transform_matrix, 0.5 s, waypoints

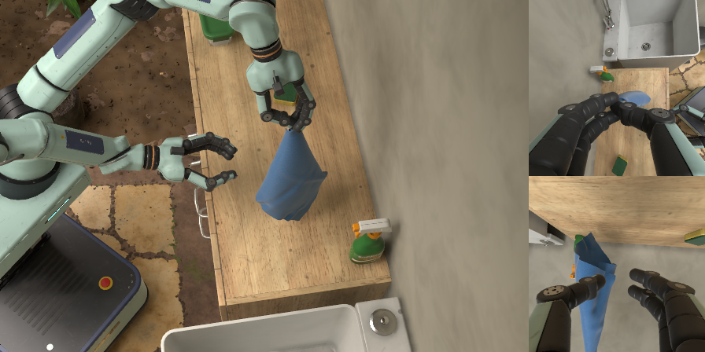R 485 457 1015, 71 63 -32, -67 74 -2, 38, tips 0 -30 176, 15 30 178, -15 30 178. L 625 517 1278, 44 -9 -89, -60 -77 -22, 0, tips 0 1 172, 15 -6 176, -15 -2 175. Camera 1002 -119 2509, -25 36 -90, 81 59 1
right matrix: -0.228 -0.670 0.707 0.485 -0.231 0.742 0.629 0.457 -0.946 -0.020 -0.324 1.015; gripper: 0.038; thumb: 0.000 -0.030 0.176; index: 0.015 0.030 0.178; middle: -0.015 0.030 0.178
left matrix: 0.667 -0.598 0.444 0.625 -0.631 -0.771 -0.090 0.517 0.396 -0.219 -0.892 1.278; gripper: 0.000; thumb: 0.000 0.001 0.172; index: 0.015 -0.006 0.176; middle: -0.015 -0.002 0.175

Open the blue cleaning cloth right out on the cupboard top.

right matrix: -0.228 -0.668 0.709 0.484 -0.231 0.744 0.627 0.457 -0.946 -0.021 -0.324 1.015; gripper: 0.039; thumb: 0.000 -0.032 0.177
left matrix: 0.813 -0.370 0.449 0.619 -0.375 -0.924 -0.081 0.532 0.445 -0.102 -0.890 1.278; thumb: 0.000 -0.017 0.161; index: 0.015 0.012 0.167; middle: -0.015 0.013 0.167
